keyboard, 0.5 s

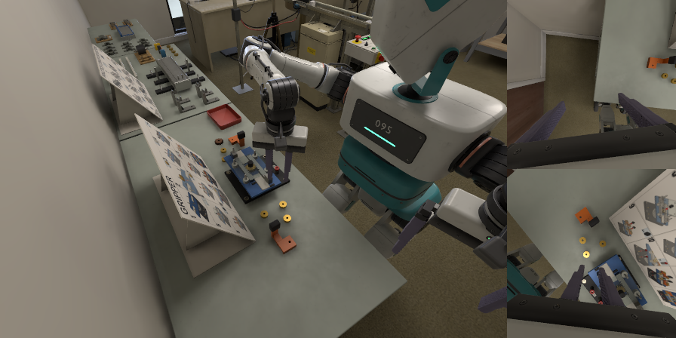R 45 519 458, 0 100 1, -98 0 22, 35. L 303 445 153, 0 100 0, -70 0 71, 128. Base. Camera 651, -4 73 68, 100 5 0

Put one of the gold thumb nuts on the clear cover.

R> d15 f83 s16 k1 q30
